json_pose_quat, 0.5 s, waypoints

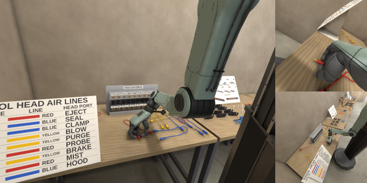R 340 -159 1, -11 11 -99, 71 70 0, 9, tips 22 36 129, 23 77 131, 8 53 89, -13 49 80. Base. Camera 103 386 491, 41 -85 -32, -89 -45 6
{"arm": {"position": [0.340, -0.159, 0.001], "rotation": [0.074, -0.385, -0.919, -0.030], "gripper": 0.009, "thumb": [0.022, 0.036, 0.129], "index": [0.023, 0.077, 0.131], "middle": [0.008, 0.053, 0.089], "ring": [-0.013, 0.049, 0.080]}, "base": [0.000, 0.000, 0.000]}

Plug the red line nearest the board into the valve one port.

{"arm": {"position": [0.340, -0.159, -0.003], "rotation": [0.074, -0.385, -0.919, -0.029], "gripper": 0.005, "thumb": [0.022, 0.040, 0.129], "index": [0.024, 0.072, 0.131]}}
